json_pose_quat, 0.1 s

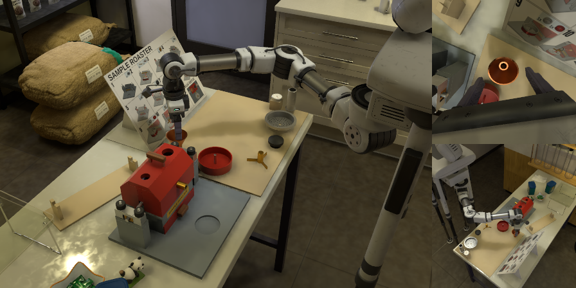R 813 99 108, 0 0 -100, 71 -71 0, 88. Base. Camera 73 991 947, 43 -66 -62, -84 -55 0
{"arm": {"position": [0.813, 0.099, 0.108], "rotation": [0.000, -0.923, -0.384, 0.000], "gripper": 0.088}, "base": [0.000, 0.000, 0.000]}

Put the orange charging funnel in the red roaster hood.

{"arm": {"position": [0.813, 0.100, 0.104], "rotation": [0.000, -0.924, -0.384, 0.000]}}
